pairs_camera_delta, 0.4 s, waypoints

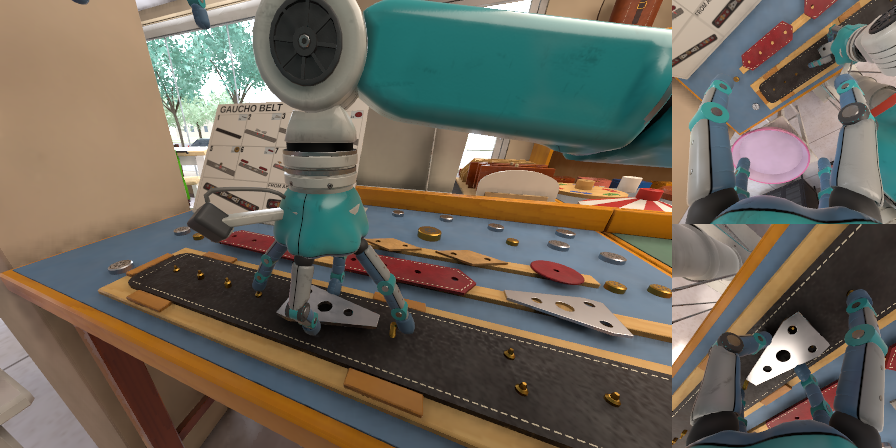R -13 84 237, 0 93 38, 36 -35 86, 40, tips 0 -27 123, 83 0 118, 0 26 123, -83 0 118. L -172 -216 197, 0 92 38, 98 7 -18, 126, tips 0 73 123, 73 0 123, 0 -73 123, -73 0 123. Base. Camera 1059, 0 -92 -38

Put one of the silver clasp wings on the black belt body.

R: position x=+0 y=+5 z=+2 grip=-15 thumb thumb_x=+0 thumb_y=+5 thumb_z=-2 index index_x=+0 index_y=+0 index_z=+0 middle middle_x=+0 middle_y=-7 middle_z=-2 ring ring_x=+0 ring_y=+0 ring_z=+0 | L: position x=+0 y=+0 z=+0 rotation rx=+0.1 ry=+0.0 rz=+0.0 | base forward=+0 left=+0 turn_left=+0.0
